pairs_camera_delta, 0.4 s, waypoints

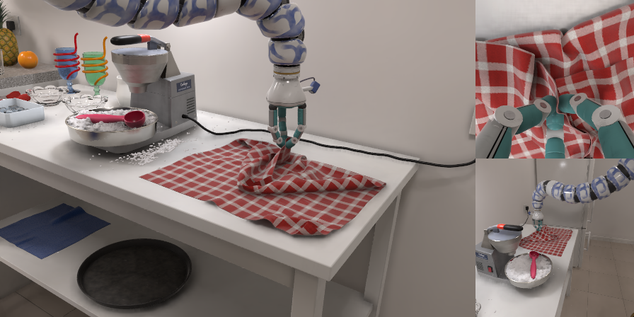R 110 -41 1037, 1 93 38, 11 37 -92, 0, tips 0 -5 147, 8 7 148, -5 3 147. Camera 406, 3 -93 -36

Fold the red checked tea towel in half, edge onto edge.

position x=-1 y=-3 z=-1 rotation rx=-0.3 ry=+0.1 rz=-0.4 grip=+54 thumb thumb_x=+0 thumb_y=+34 thumb_z=-27 index index_x=-41 index_y=-25 index_z=-42 middle middle_x=+38 middle_y=-23 middle_z=-42
